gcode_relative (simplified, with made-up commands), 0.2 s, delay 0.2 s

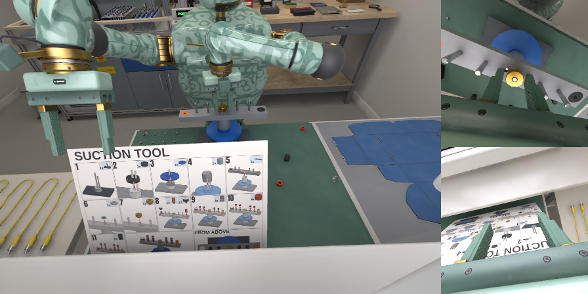R 723 -246 334, 50 -2 -87, -1 -100 2, 75. L 376 -6 176, 0 0 -100, -19 98 0, 35. Base. Camera 986 -5 577, -72 -2 -70, 2 100 -5

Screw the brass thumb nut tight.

T2 G91 G1 X0.5 Y-0.4 Z0.0 A-0.1 B0.1 C0.5 S0.0
